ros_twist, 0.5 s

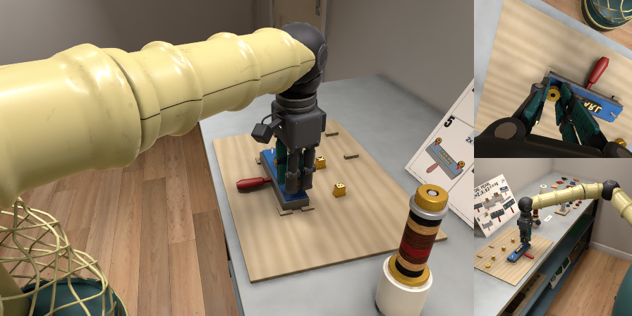R 825 -107 72, 0 0 -100, -32 95 0, 21. Camera 747 -606 468, -4 82 -57, 100 -1 -8

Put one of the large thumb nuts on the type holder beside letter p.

twist: {linear: {x: -0.001, y: -0.002, z: -0.020}, angular: {x: 0.00, y: 0.00, z: 0.00}}
gripper: {position: 0.000}
